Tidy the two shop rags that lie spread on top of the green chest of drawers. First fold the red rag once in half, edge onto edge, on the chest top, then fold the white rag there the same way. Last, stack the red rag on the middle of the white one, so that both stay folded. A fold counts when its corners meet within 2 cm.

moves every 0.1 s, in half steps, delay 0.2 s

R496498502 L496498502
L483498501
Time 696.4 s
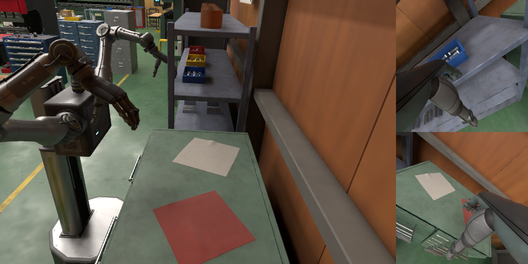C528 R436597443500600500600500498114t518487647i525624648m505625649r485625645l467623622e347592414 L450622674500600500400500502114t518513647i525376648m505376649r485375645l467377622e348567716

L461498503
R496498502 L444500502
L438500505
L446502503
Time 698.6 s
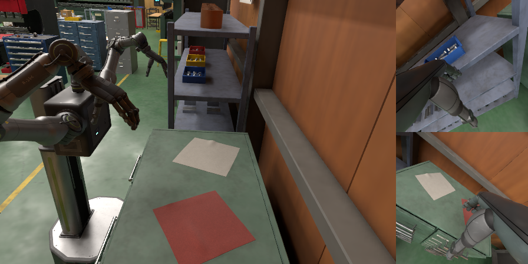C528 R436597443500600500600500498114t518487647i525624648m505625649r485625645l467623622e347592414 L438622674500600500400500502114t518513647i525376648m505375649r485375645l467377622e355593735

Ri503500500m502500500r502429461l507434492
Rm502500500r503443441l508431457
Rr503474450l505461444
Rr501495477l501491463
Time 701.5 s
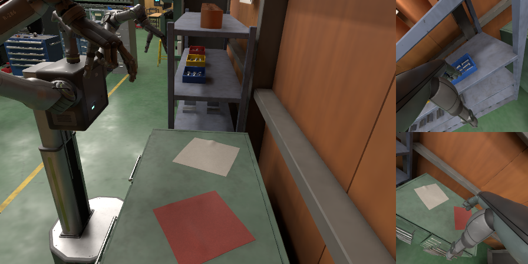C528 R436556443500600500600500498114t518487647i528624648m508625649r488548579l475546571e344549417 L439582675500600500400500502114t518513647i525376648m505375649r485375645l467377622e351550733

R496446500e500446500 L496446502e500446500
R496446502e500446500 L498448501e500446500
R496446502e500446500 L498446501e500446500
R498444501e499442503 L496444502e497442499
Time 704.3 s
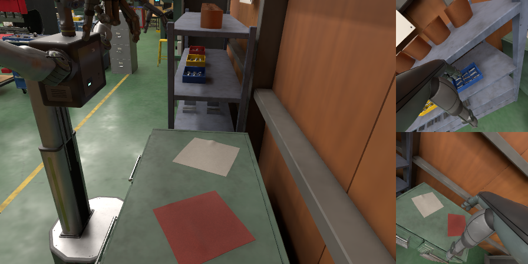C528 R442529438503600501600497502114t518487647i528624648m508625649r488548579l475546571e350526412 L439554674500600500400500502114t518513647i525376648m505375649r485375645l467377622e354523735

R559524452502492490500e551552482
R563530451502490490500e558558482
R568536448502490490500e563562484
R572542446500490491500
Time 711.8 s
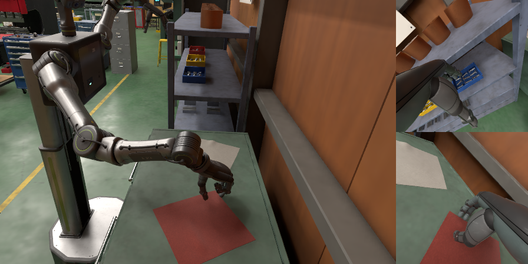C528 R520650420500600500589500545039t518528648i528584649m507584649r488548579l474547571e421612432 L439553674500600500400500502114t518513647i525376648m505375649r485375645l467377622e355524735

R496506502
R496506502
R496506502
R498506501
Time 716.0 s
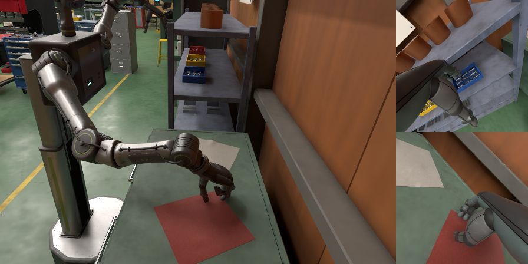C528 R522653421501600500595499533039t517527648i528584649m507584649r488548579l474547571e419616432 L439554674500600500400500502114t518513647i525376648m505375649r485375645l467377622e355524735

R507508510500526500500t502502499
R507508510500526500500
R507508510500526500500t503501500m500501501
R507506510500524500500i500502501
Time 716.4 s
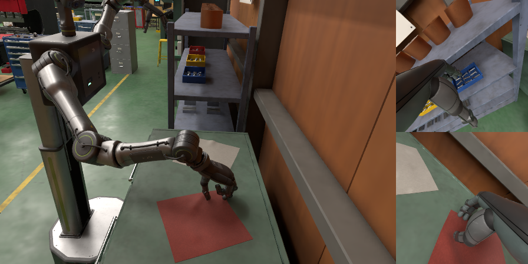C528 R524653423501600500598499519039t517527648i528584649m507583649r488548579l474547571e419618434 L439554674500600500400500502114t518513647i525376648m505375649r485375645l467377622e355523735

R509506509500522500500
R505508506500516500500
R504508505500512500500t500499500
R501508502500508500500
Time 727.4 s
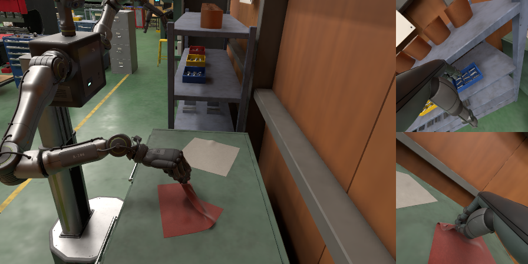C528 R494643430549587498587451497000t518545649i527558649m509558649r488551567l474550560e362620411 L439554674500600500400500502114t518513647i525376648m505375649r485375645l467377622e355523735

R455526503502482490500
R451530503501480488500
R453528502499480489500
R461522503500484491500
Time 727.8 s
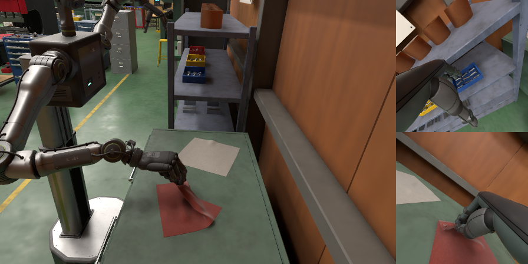C528 R490646430552585502585448502000t518545649i527558649m509558649r488551567l474550560e356619410 L439554674500600500400500502114t518513647i525376648m505375649r485375645l467377622e355523735

R472514502501488493500
R483508501501494497500
hold
hold
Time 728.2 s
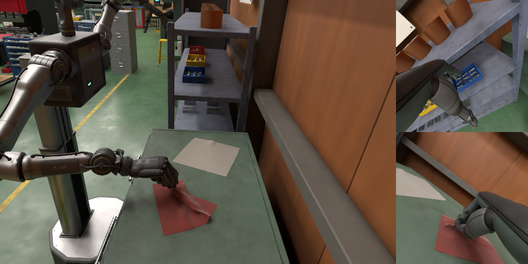C528 R484650431557582507581443511000t518545649i527558649m509558649r488551567l474550560e349617410 L438554674500600500400500502114t518513647i525376648m505375649r485375645l467377622e354523735

hold
hold
Rt502523491i498490496m497492495r500500501l500500501
Rt501508496i501504500m498505498r500499502l501498504
Rt500490499i501518501m500520500r500498508l501497508
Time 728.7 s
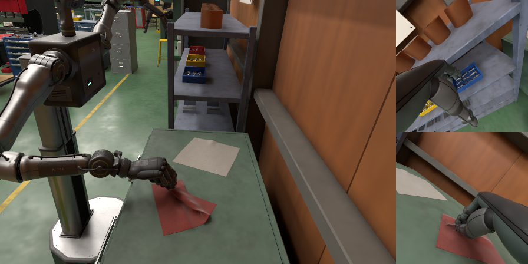C528 R483650431557582508581443511000t518545649i528558649m509558649r488551567l474550560e348617409 L439554674500600500400500502114t518513647i525376648m505375649r485375645l467377622e354523735

Rt499482500i500518500m500523501r500497510l501497508
Rt499480501i500519500m500520501
Rt500490500i499512499m499509500
Rt500494501r500500502l500500502
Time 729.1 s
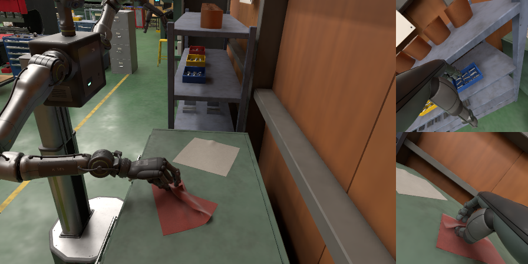C528 R483650431557582508581443511025t518534648i529575650m508579649r488548576l475546569e348617409 L439554674500600500400500502114t518513647i525376648m505375649r485375645l467377622e354523735

Rt500495501i500502500
Rt500495501
Rt500494501
hold
Rt500493501
R498498501
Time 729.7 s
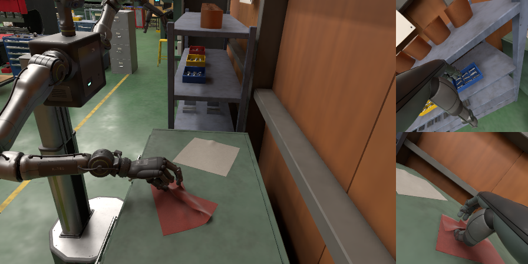C528 R483650431557582508581443512036t518530648i528584649m507584649r488548579l475546571e348617409 L439554674500600500400500502114t518513647i525376648m505375649r485375645l467377622e354523735

R500494500500500504500
R504484500498500510500t501493501
R510470502497500517500t501493501
R522458496496500524500
R535452486494496529500t500503500
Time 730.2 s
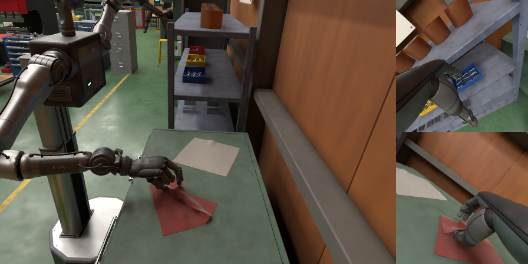C528 R483649431554584508583446512041t518525648i528584649m507584649r488548579l475546571e349615409 L439554674500600500400500502114t518513647i525376648m505375649r485375645l467377622e354523735

R547452473492492535500t499505499
R555458467491488537500
R560462463491486537500
R563466459491484537500
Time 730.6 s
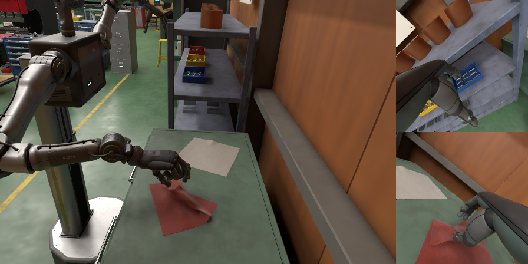C528 R489642428538592505591461515040t518526648i528584649m507584649r488548579l475546571e359610407 L439554674500600500400500502114t518513647i525376648m505375649r485375645l467377622e354523735

R562468458490484536500
R559470461491486533500
R551472467492488530500
R543476473494490525500
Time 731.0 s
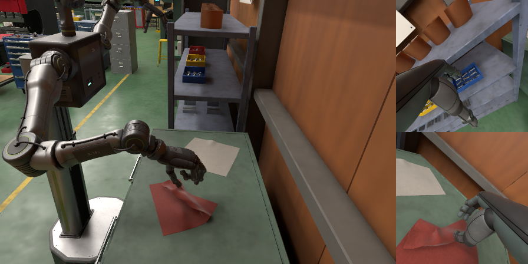C528 R499638420517598504595483525039t518527648i528584649m507584649r488548579l475546571e381611410 L439553674500600500400500502114t518513647i525376648m505375649r485375645l467377622e354523735

R532482478493492519500
R522488485495496513500
R511492490495498509500
hold
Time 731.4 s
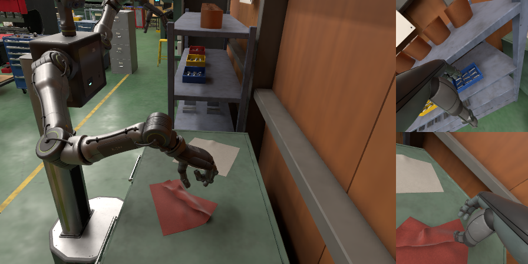C528 R506634416503600501595497531039t518527648i528584649m507584649r488548579l475546571e401609417 L439554674500600500400500502114t518513647i525376648m505375649r485375645l467377622e355524735

hold
R498496501
hold
hold
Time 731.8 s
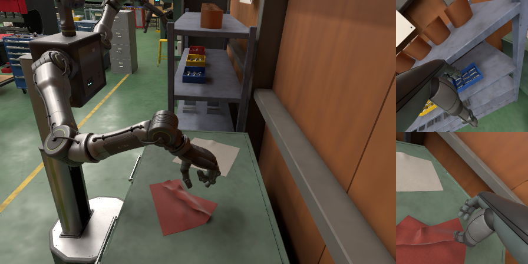C528 R507634415500600500595500532039t518527648i528584649m507584649r488548579l475546571e405607419 L439553674500600500400500502114t518513647i525376648m505375649r485375645l467377622e355524735

R510514498m500499500
R522532494500498500500t500502500i500498500
R538556491500496500500t501506499i499496499m500497499r500501498l500500498
R543570489498494501500t500501500i500499500m500499500r500501500l501500500
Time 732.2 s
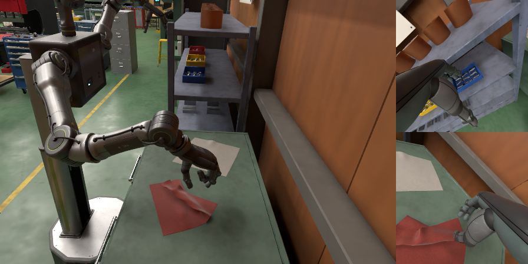C528 R508635414500600500595500532039t518527648i528584649m507584649r488548579l475546571e406608420 L439553674500600500400500502114t518513647i525376648m505375649r485375645l467377622e354523735

R536574492i500502500m500501500
R522566494r500500501l500500501
R508548498i500501500
R500532500
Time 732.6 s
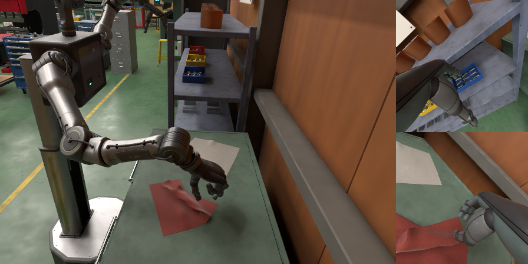C528 R515646413499600500594501535036t518529648i528583649m507583649r488548579l475546571e414610426 L439554674500600500400500502114t518513647i525376648m505375649r485375645l467377622e354523735

hold
R496506502
hold
hold
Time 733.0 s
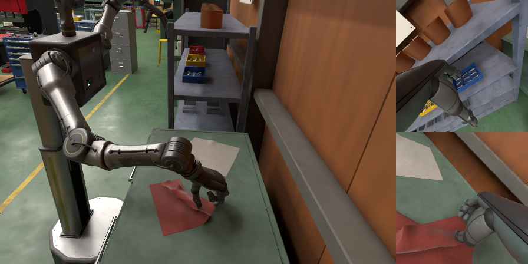C528 R515652412499600499594501535037t518529648i528583649m507584649r488548579l474546571e415613427 L439553674500600500400500502114t518513647i525376648m505375649r485375645l467377622e355524735

hold
R498498501
hold
R498500501
R498502501
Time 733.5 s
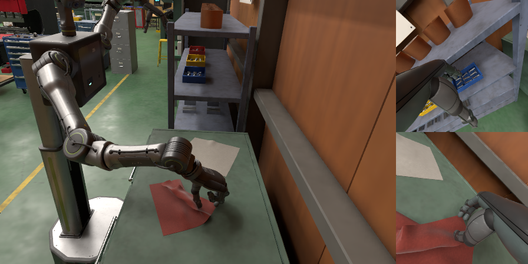C528 R515652412499600499594501535037t518529648i528583649m507584649r488548579l474546571e414613428 L439554674500600500400500502114t518513647i525376648m505375649r485375645l467377622e355524735

R498506501
R496508502
R496510502
R496512500
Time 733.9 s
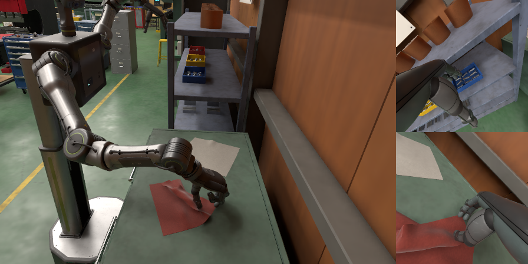C528 R515653412499600499594501535037t518529648i528583649m507584649r488548579l474546571e415614428 L439553674500600500400500502114t518513647i525376648m505375649r485375645l467377622e354523735

R496512500
Rm501500501
Ri500501501
Rt500499500
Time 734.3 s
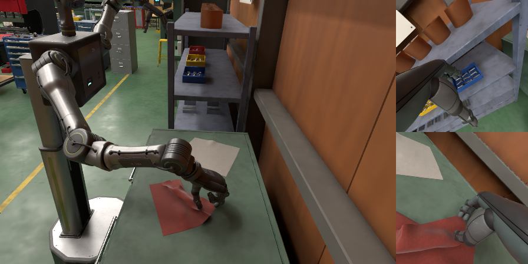C528 R516653412500600499594500535036t518529648i528583649m507583648r488548579l474546571e414614428 L438554675500600500400500502114t518513647i525376648m505375649r485375645l467377622e355523735

Rm500501501
hold
Ri501502501m500502501
R495512498501500502500i501503501
hold
R496510500
R496510500m500503500
Ri501503500
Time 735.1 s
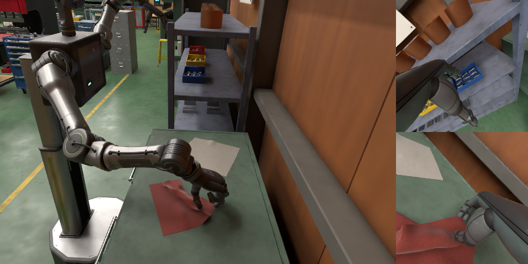C528 R516653413501600500594499535036t518528648i528582649m508582649r488548579l474546571e414614428 L439554675500600500400500502114t518513647i525376648m505375649r485375645l467377622e355523735

Rm500503501
Ri501503500
R496510500
Ri500503501m500501501
Rt500500501
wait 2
Rt500499500
Rt500504500i500497500m500497500
Rt500506500i500495500m500495500
Ri500494500m500495500
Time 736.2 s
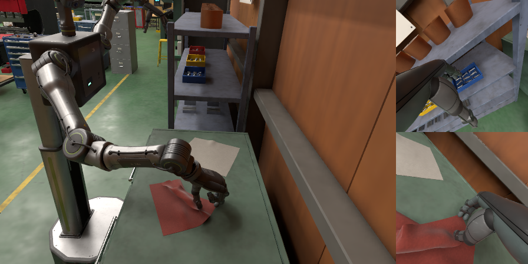C528 R516653413501600500594500535037t518529648i528584649m508584649r488548579l474546571e414614428 L438554675500600500400500502114t518513647i525376648m505375649r485375645l467377622e355523735

Rt500507499i500494500m500495500
R497510499t500507499i500494500m500495500
R497510499500500500500i500495500m500495500
Rt500504500i500495500m500495500
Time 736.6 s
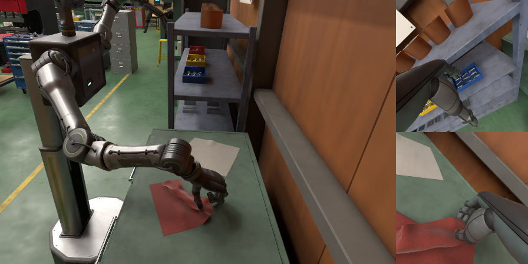C528 R515653413500600500594500535028t518532649i528577649m508578649r488548579l474546571e415614428 L438554675500600500400500502114t518513647i525376648m505375649r485375645l467377622e355523735

Rt500504500i500495500m500495500
Rt500504500i500495500m500495500
R495510498t500505500i500495500m500495500
Rt500505500i500496500m500495500
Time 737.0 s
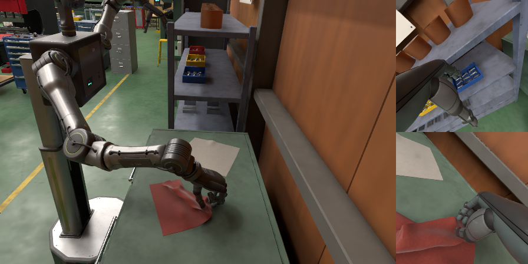C528 R516653413501600500594499535015t518538648i528570649m507571649r488548579l474546571e414614428 L439554675500600500400500502114t518513647i525376648m505375649r485375645l467377622e354523735

Rt500506500i500496500m500495500
Rt500507499i500495500m500495500
Rt500508499i500495500m500495500
Rt500508499i500495500m500495500
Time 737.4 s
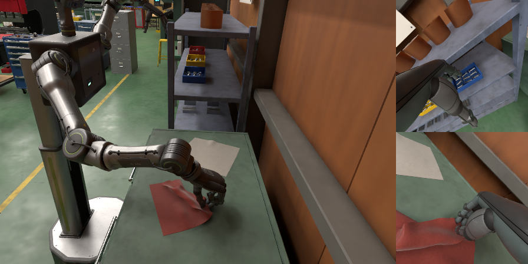C528 R515653412500600500594500535006t518541649i528564649m508565649r488548579l474546571e414614428 L438554675500600500400500502114t518513647i525376648m505375649r485375645l467377622e354523735

Rt500504499i500495499m500495500
Rt500508498i499497499m500497499r500500499
Rt500514496i498494498m499495497r500500497l501501497
R495510498t501516495i498494498m499495497r500500496
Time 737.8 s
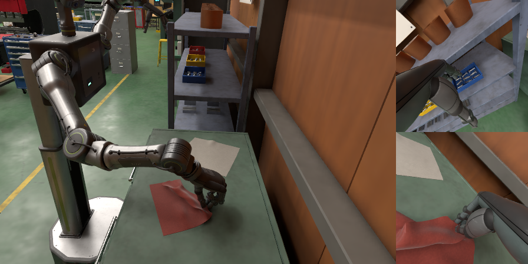C528 R516653413500600499594500535001t518542649i529561650m508561650r488548579l474546571e415614428 L439554675500600500400500502114t518513647i525376648m505375649r485375645l467377622e354523735

Rl501501497
Rr500500497l501500497
Rr500500497
Rr500500497l500500497
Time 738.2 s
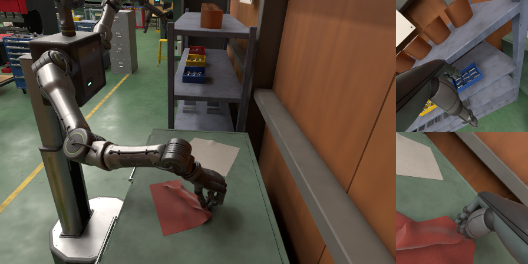C528 R516653413500600500594500535000t518542649i529560650m507560649r489548575l475547568e415614428 L439554675500600500400500502114t518513647i525376648m505375649r485375645l467377622e354523735

Rr499500497l500500497
Rr499501497
Rr500501497l500501497
R496512500r500501497
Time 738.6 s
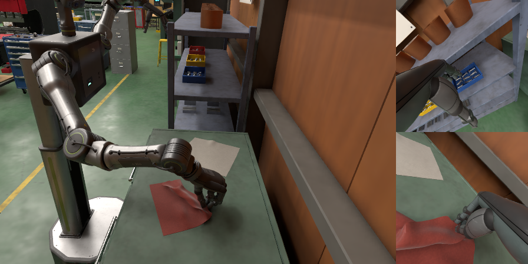C528 R516653413500600500594500535000t518542649i529560650m507560649r488548571l475547564e415614428 L439554675500600500400500502114t518513647i525376648m505375649r485375645l467377622e354523735

hold
Rr499501498l500501499
Rr500502499
Rr500502499l500501499
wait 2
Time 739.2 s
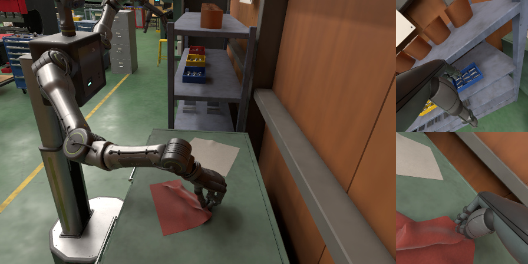C528 R516653413500600499594500535000t518542649i529560650m507560649r488551567l474550561e415614428 L439554675500600500400500502114t518513647i525376648m505375649r485375645l467377622e354523735

R495494498501500497500t501522493i497491497m499492496l501500501
R488486497504500494500t502530489i496487495m499488494
R478464495506500489500
R464446495507500486500t503531488
R447440492509498481500l500500499
R434448491511494477500m498487493
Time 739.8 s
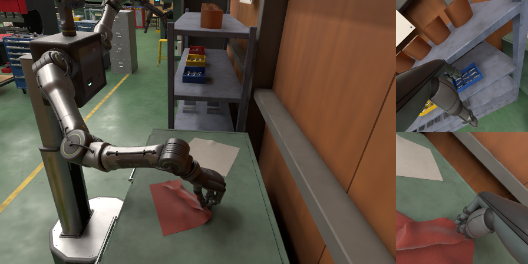C528 R515652412503600501594497535000t518542649i529558649m508561649r488551567l474550561e412614426 L439554674500600500400500502114t518513647i525376648m505375649r485375645l467377622e354524735

R424458489512490474500
R422464488514490474500
R422470488513490476500
R424472489511490477500
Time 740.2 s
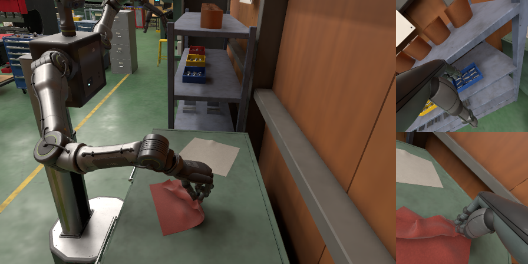C528 R506643411515599506592484537000t518542649i529558649m506560649r488551567l474550560e396612416 L438553674500600500400500502114t518513647i525376648m505375649r485375645l467377622e355524735

R437476492509492482500
R451480494508494485500
R471486498
hold
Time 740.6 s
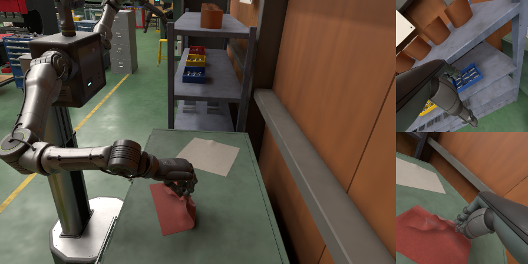C528 R494638409527595512586470541000t518543649i529558649m505560649r488551567l474550560e377606408 L439553674500600500400500502114t518513647i525376648m505375649r485375645l467377622e354523735

hold
hold
hold
hold
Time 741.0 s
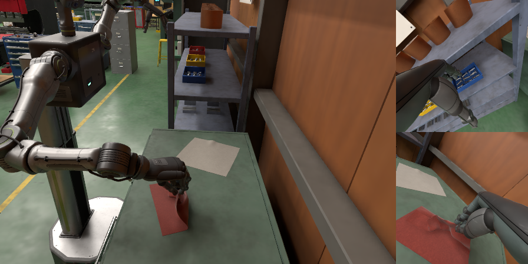C528 R491637409531594515584466541000t518543649i529558649m505561650r488551567l474550560e372603406 L439553674500600500400500502114t518513647i525376648m505375649r485375645l467377622e354523735

hold
hold
R498498501
hold
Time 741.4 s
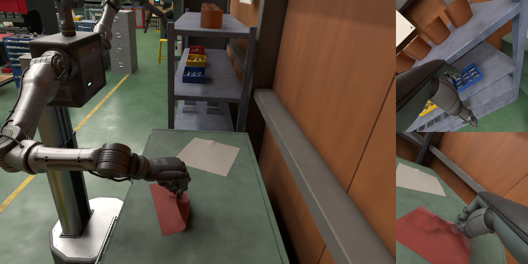C528 R491637409531594515584466541000t519546648i529559649m505557648r488551567l474550560e372603406 L439553674500600500400500502114t518513647i525376648m505375649r485375645l467377622e354523735

hold
R491506491502500495500
R487516482503500492500
R478528468507502486500
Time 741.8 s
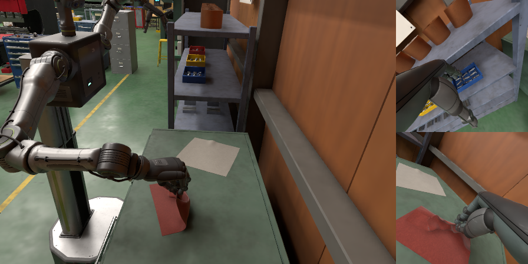C528 R491637409531594515584466541000t519546648i529559649m505557648r488551567l474550560e373603406 L439554674500600500400500502114t518513647i525376648m505375649r485375645l467377622e355523735

R475536461509504482500
R472542455510504480500
R472542454510504480500
R473542453508504479500
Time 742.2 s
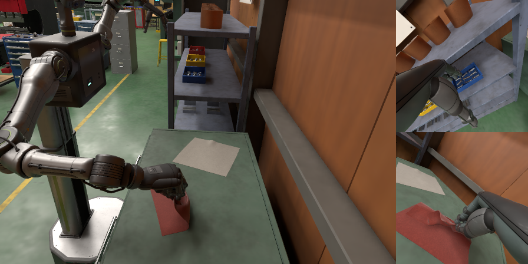C528 R489640405537591518582459540000t519546648i529559649m505557648r488551567l474550560e369605406 L439553674500600500400500502114t518513647i525376648m505375649r485375645l467377622e355523735

R475540456509504481500
R479532465506504484500
R484520476506502489500
R490510489
